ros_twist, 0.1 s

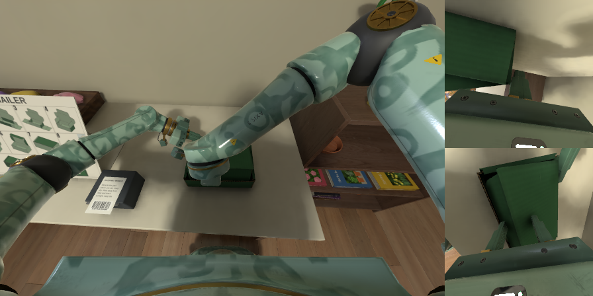R 388 27 889, 39 -1 -92, 92 -3 39, 52. L 538 83 843, -2 -85 -53, 100 -3 0, 0. Base. Head 0 54. Camera 157 1 1316, 58 0 -81, 0 -100 0

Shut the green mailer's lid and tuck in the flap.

right_twist: {linear: {x: -0.037, y: -0.005, z: -0.034}, angular: {x: 0.06, y: 1.02, z: 0.00}}
right_gripper: {position: 0.072}
left_twist: {linear: {x: 0.000, y: 0.000, z: 0.000}, angular: {x: 0.00, y: 0.00, z: 0.00}}
left_gripper: {position: 0.000}
cmd_vel: {linear: {x: 0.000, y: 0.000}, angular: {z: 0.00}}
head: {pan: 0.00, tilt: 0.00}
